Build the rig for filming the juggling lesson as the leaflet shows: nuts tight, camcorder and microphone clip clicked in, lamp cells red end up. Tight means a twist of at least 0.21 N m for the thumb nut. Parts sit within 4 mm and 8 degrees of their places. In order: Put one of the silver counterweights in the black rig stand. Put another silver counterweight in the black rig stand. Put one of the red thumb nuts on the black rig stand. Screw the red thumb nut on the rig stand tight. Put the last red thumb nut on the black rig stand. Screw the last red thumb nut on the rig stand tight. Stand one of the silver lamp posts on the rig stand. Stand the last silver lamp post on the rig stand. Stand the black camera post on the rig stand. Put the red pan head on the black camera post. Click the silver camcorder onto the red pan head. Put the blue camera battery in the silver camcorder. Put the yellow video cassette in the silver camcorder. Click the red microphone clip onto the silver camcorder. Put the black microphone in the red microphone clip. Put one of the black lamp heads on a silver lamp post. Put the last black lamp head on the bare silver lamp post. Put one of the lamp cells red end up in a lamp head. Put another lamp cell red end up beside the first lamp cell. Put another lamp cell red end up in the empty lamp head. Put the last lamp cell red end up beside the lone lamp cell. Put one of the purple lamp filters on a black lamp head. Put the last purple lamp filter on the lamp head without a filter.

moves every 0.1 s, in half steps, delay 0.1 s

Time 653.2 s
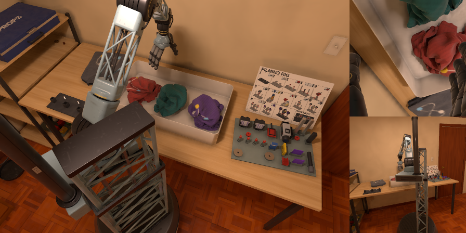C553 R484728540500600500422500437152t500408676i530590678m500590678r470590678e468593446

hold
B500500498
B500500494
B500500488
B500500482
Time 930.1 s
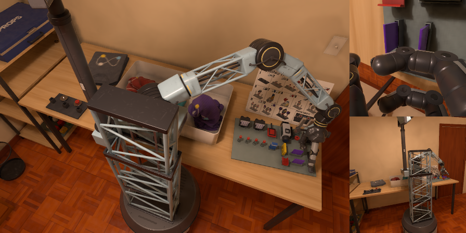C553 R680777399490592462523539589152t500407675i530475619m500590678r470475619e593647444

R500500491
hold
hold
R499498502
R500494513
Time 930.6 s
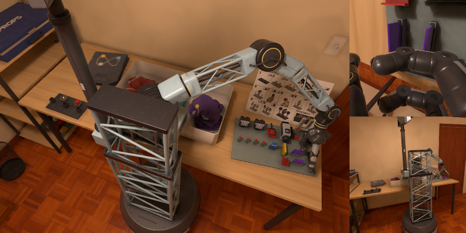C553 R680777398490592462523539589152t500407675i530475619m500590678r470475619e593647443

R501490525
R502488538500498500500
R500488542
R499492544
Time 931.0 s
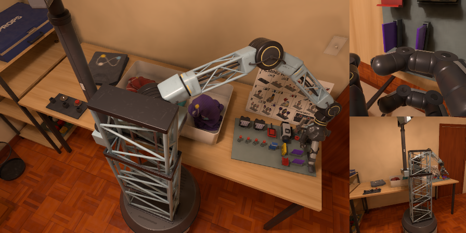C553 R680775402490592462523539589152t500407675i530475619m500590678r470475619e592647445

R499496544
R500498542
R500498538
R501500531
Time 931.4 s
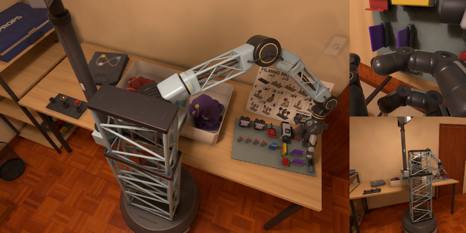C553 R680774411490592462523539589152t500407675i530475619m500590678r470475619e591647449

R500500522
R499500511
hold
hold
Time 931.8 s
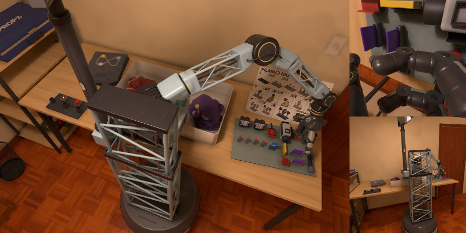C553 R680774416490592462523539589152t500407675i530475619m500590678r470475619e590647452

R500500500
hold
R500504500
R499508502
R499510502
R498508499
